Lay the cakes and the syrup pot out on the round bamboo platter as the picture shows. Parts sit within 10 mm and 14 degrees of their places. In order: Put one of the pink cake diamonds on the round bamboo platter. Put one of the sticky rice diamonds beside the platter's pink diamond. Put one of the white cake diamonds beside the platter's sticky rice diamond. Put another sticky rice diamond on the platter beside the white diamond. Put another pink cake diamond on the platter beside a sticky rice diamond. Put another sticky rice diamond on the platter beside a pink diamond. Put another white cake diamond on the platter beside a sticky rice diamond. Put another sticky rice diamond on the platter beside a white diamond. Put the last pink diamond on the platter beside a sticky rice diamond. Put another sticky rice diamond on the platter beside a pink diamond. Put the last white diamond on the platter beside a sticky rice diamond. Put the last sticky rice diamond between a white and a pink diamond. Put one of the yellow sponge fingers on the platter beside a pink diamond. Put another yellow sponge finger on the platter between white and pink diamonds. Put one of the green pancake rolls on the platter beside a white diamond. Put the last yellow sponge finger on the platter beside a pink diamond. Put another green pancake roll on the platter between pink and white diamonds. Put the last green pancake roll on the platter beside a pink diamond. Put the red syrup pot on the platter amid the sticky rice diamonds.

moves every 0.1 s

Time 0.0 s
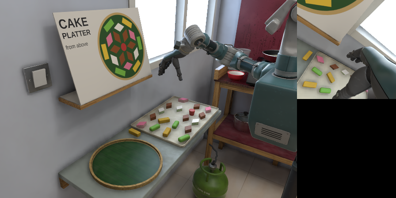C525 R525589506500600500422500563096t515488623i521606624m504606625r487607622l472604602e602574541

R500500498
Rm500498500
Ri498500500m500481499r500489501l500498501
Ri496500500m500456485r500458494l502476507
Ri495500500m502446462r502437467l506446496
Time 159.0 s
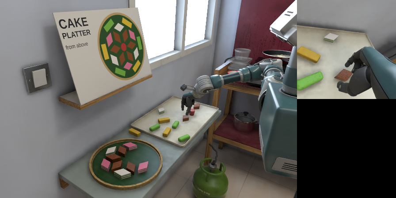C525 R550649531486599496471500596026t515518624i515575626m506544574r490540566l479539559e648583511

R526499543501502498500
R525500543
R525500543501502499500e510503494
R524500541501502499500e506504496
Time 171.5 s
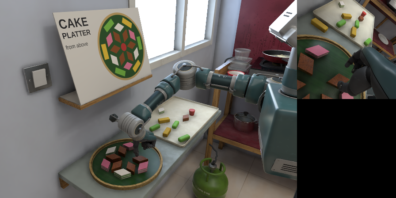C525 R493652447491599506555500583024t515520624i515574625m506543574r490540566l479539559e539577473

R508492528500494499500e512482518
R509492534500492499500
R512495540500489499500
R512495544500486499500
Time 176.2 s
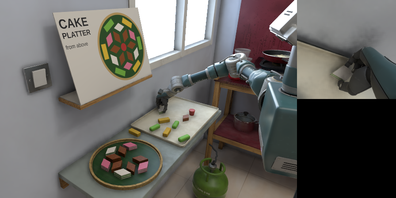C525 R519661558500600501439499580020t515522624i515572625m506544574r490540566l479539559e608579518

Rt500501500i500498500
Rt500503499i500496499
Rt500506499i500493499m500500497r500500497l500500497
hold
Rt501507499i501494499m500500497r500500497
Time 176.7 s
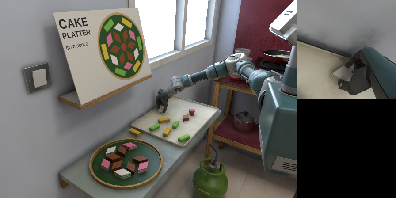C525 R519661558500600501439499580018t515524624i515570625m507544571r490540563l479539557e608579518

Ri501493499m500500497r500500497l501501498
Rt500508499m500500497l501501498
Rm500500497r500500497l500501498
hold
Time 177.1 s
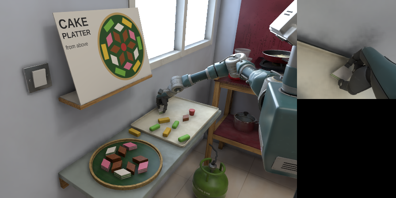C525 R519661558500600501439499580017t515524624i515570626m507544568r490540560l479540554e608579518

R501498498m500500497r500501498l500501498
R501495498
R500489498
R500484499m500501499r500501499
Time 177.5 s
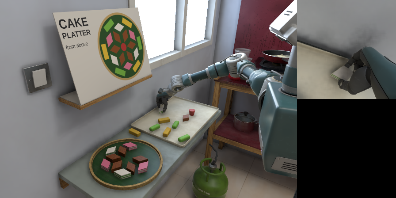C525 R519659558500600501439499580017t515524624i515570626m507544565r490541558l479541553e609578518

R500481498
R499483494
R497485487500499500500
R496488478500498499500
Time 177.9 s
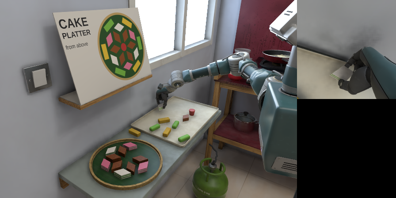C525 R518653556500600501439499579018t515524624i515570626m507545564r490542558l479541553e611577518

R494491470500495500500e501495500
R492494462500493500500
R490497456499491500500
R488499452499489500500
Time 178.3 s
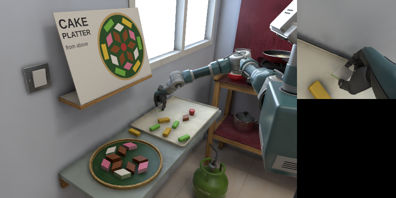C525 R515650540500600500432500573018t515524624i515570626m507545564r490542558l479541553e612575518

R488500451500487500500
R490500451500486500500
R490499450500485500500e492497499
R488499449500485500500e487495499
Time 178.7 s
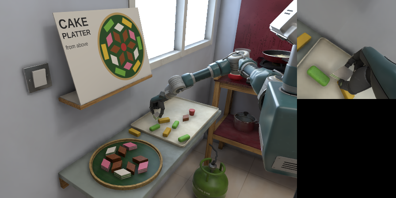C525 R511650519500600501418499557018t515524624i515570626m507545564r490542558l479541553e609575518

R488498448499485500500
R489497446499484500500
R491497446500484500500
R491497448500485500500
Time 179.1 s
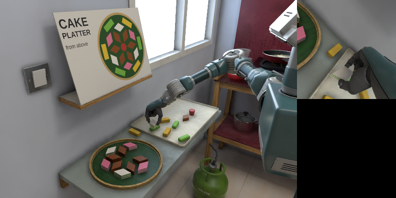C525 R506649496500600501407500537018t515524624i515570626m507545564r490542558l479541553e603574517

R491498448499486500500
R490499448499486500500e474495495
R490499449500488500500
R490500452500490500500
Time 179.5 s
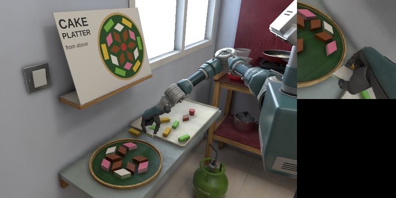C525 R503649477500600500402500519018t515525624i515570626m507545564r490542558l479541553e591572515

R491502455499491500500
R493503460499494500500
R495505466500497500500
R496507474
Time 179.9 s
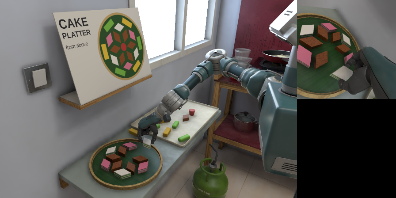C525 R499650459500600500400500509018t515525624i515570626m507545564r490542558l479541553e580573511

R497508483
R499507492
R500505497
hold
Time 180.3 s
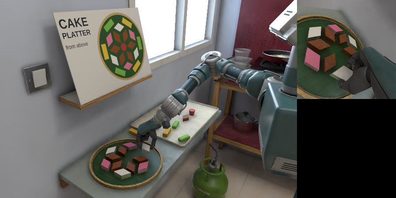C525 R498653453500600500400501508018t515525624i515570626m507545564r490542558l479541553e576575509

hold
hold
R501500500
R500502500
R500505501
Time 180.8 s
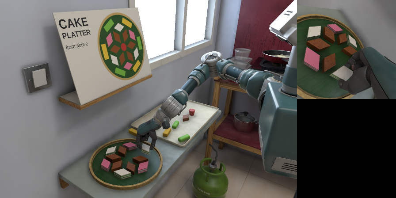C525 R498654453500600500400500508018t515525624i515570626m507545564r490542558l479541553e576575509

R499507501500500501500e500502500
R500509501e498502499
R500510500e498506499
R500510499e498507499
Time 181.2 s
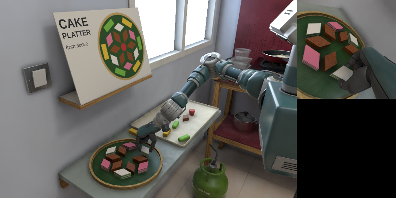C525 R498659454500600500400500508018t515525624i515570626m507545564r490542558l479541553e575577509

R501510498501501500500
R501504498
R501502498
R500501499t502507498r500501499
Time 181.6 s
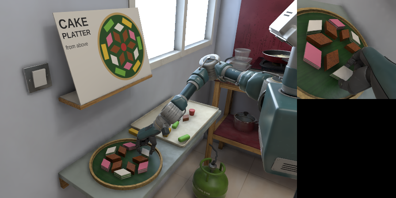C525 R498661454499600500400499509018t515525624i515570626m507545564r490542558l479541553e574579508

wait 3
Rt500506499
hold
hold
R501500499
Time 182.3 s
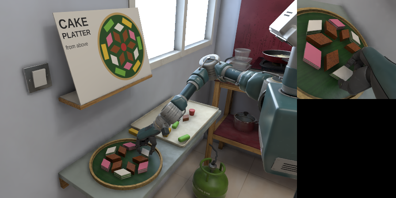C525 R498661454499600500400499509018t516524624i515569626m507545564r490542557l479541552e574579508

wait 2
Rt500504499i501496499
Rt500499500i500499500
Ri500501500
Rt500498500i500502500
Rt500498500i500502500
Rt500497500i500503500
Ri500504500m500500501r500500501l500500501
Ri500503500m500499505r500500503l500498503
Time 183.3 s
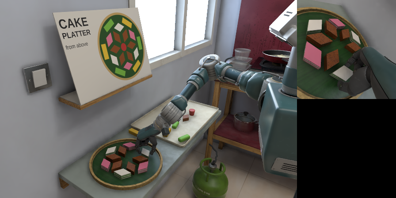C525 R498661454499600500400499509024t516520624i515574626m507545565r490542557l479541553e574579508

Ri500501500m500499507r500499504
Rm500500506l500499502
Rm500500504l500500502
Rm500500503r500500502
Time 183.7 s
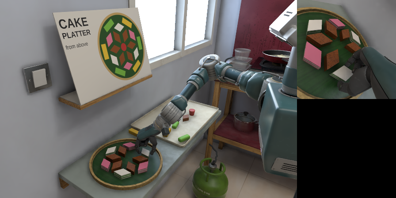C525 R498661454499600500400499509025t516520624i515575626m507544573r490541561l478539556e574579508

Rt499499500l500500502
Rr500500502
Rr500500502l501500502
R501500499
Rr500500502
R502499499r500499501l500500501
R502498499
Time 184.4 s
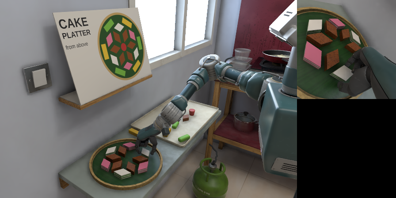C525 R498661454499600500400499509025t515519624i515575626m507544574r490541565l479539559e574579508

R502497499r500499501
R501494499
R501490498
R500484498
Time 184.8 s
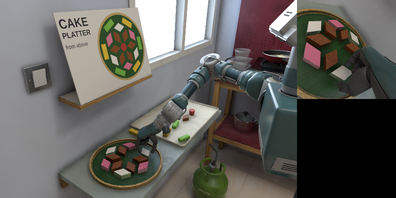C525 R498659454499600500400499509025t515519624i515575626m507544574r490540566l479539560e575578509

R501482500
R504483505
R509487511500501500500
R514490518500503500500
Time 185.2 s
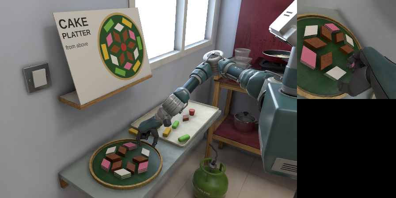C525 R500652456499600500400499510025t515519624i515575626m507544574r490540566l479539560e579574510

R520494525500507500500
R524496531500510500500e535499511
R527498536500513500500e538500510
R529499538500516500500
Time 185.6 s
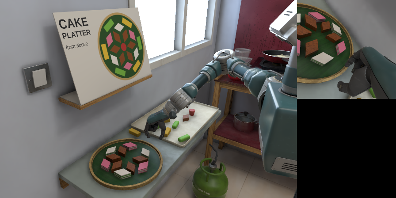C525 R509650470499600500403499524025t515519624i515575626m507544574r490540566l479539560e594574515

R529499537500517499500
R527498535500518499500
R525497534500518500500
R524497535501518500500
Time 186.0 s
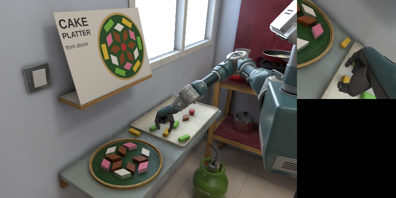C525 R520649486499600499412499548025t515519624i515575626m507544574r490540566l479539560e610576518

R524498535501517499500
R524499534500517499500
R524500535500518500500
R524500535501518500500
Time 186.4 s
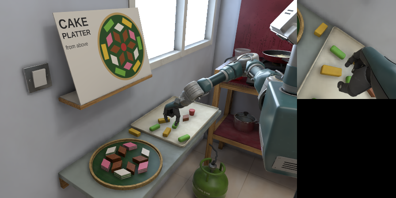C525 R529649500500600500426500567025t515519624i515575626m507544574r490540566l479539560e623578517

R526499536501518500500
R527498538500518500500
R529498539500516499500
R528499539500514499500
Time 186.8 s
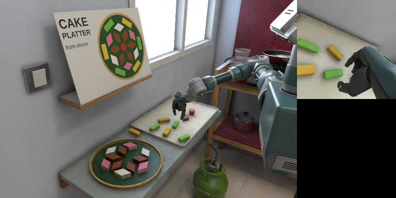C525 R541649520500600500448500586025t515519624i515575626m507544574r490540566l479539560e634580515

R526500536500512500500
R523501531501509500500e521506493
R519503525501505500500e516506494
R514505519e512505494
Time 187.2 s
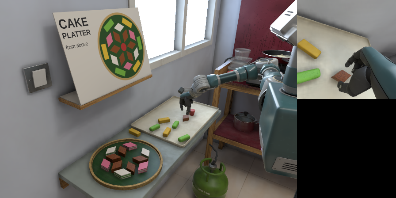C525 R551650534500600500460500592025t515519624i515575626m507544574r490540566l479539560e643582513

R509507512
R504507505
R502505500
hold
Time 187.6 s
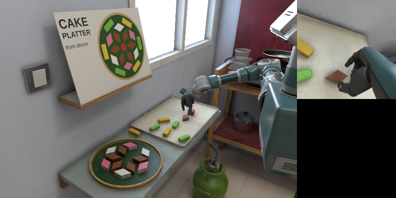C525 R553653538500600500461500592025t515519624i515575626m507544574r490540566l479539560e645583512

hold
hold
R500500499
Rt500497500i500503500
R500500498t500496500
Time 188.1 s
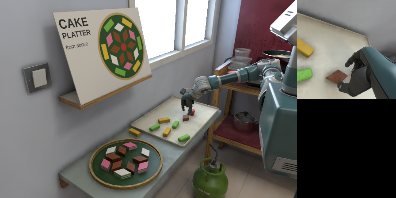C525 R553653538500600500460500592026t515518624i515576626m507544574r490540566l479539560e645583512

R500502498t500497500
R500505497
R500507496
R501510497
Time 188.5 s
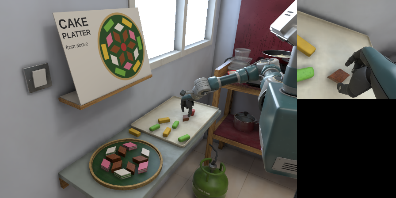C525 R553655537500600500460500592030t515516624i515578626m507544574r490540566l479539560e644582512

R501512498
R501512498
R500509499
R500506500
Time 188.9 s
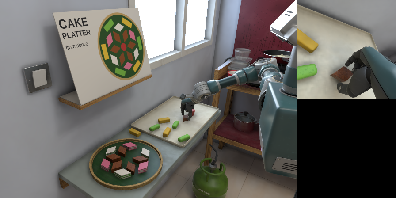C525 R553660536500600500460500592030t515515624i515578626m507544574r490540566l479539560e642582513

hold
R500501499
hold
hold
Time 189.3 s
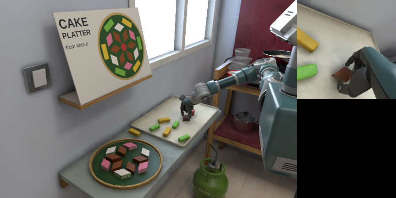C525 R553661537500600500460500592030t515515624i515578626m507544574r490540566l479539560e641582513

hold
Rt500506500i500495500
hold
Ri500495500
Rt500504500i500494500
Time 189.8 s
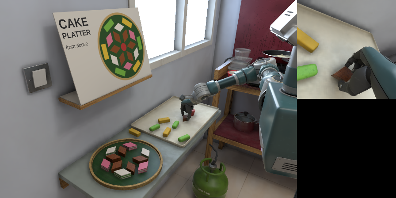C525 R553661537500600500460500592022t515521624i515573626m507544574r490540566l479539560e641582513

hold
Rt500503500i500496500
Rt500501500
Rt501505499i501493498m500500499r500500498l500500499
Rt501506499i501492498m500500497r500500497l500500497
Rt501508499i501492498l501500497
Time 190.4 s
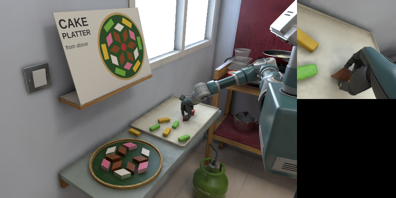C525 R553661537500600500461500592018t515523624i516568625m507544573r490540564l479539558e641582513

Rm500500497r500500497
Rm500500497r500500497l501500498
Rm500500497l500500498
Rm500500497r500500497l500500498
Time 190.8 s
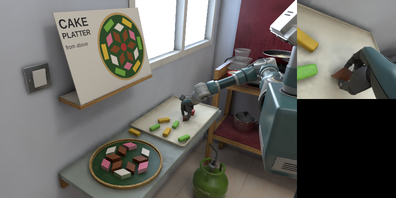C525 R553661537500600500461500592017t515523624i516568625m507544568r491540561l479539555e641582513

hold
R500497499m500500497r499501498l500501498
R500494499
R500489499
